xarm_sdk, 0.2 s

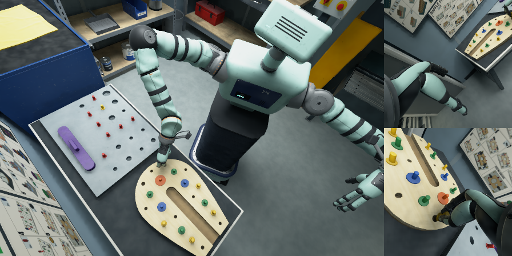R 491 -257 65, 0 0 -100, 100 0 0, 4, tips 13 28 104, 18 45 106, 3 45 105. L 459 306 322, 0 0 -100, -91 42 0, 81, tips 13 10 103, 18 -89 104, 3 -90 105. Base. Camera 743 -134 794, -54 -8 -84, -34 93 13
right.set_servo_cartesian([490.9, -257.1, 65.5, -179.9, -0.1, 90.3])
right.set_gripper_position(41)
right.move_thumb(13.1, 28.3, 104.4)
right.move_index(17.6, 44.6, 105.8)
right.move_middle(3.3, 45.0, 104.9)
left.set_servo_cartesian([459.0, 305.9, 322.4, 179.9, -0.1, -115.0])
left.set_gripper_position(850)
left.move_thumb(12.7, 10.3, 103.3)
left.move_index(17.8, -89.0, 104.3)
left.move_middle(3.4, -89.5, 105.2)
base.move(0.0, 0.0, 0.0)

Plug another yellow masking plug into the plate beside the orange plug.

right.set_servo_cartesian([491.0, -256.7, 65.3, -180.3, -0.4, 90.3])
right.set_gripper_position(0)
right.move_thumb(14.4, 35.9, 102.3)
right.move_index(16.9, 37.5, 103.2)
right.move_middle(3.4, 43.7, 104.3)
left.set_servo_cartesian([459.1, 306.0, 322.2, 179.9, -0.1, -115.0])
